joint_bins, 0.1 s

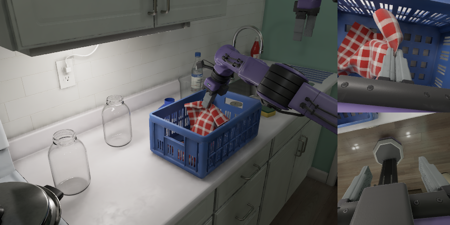R joints 158 23 48 75 101 131 168, 461 -165 431, 0 0 -100, 0 -100 0, 94. L joints 114 15 64 64 82 79 21, 683 93 178, 38 -2 -92, -4 -100 0, 5. Torso joints 784. Camera 113 924 620, 61 -66 -43, -73 -68 0

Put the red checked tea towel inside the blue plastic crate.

128 128 128 128 128 128 128 255 122 120 128 122 127 126 130 0 128
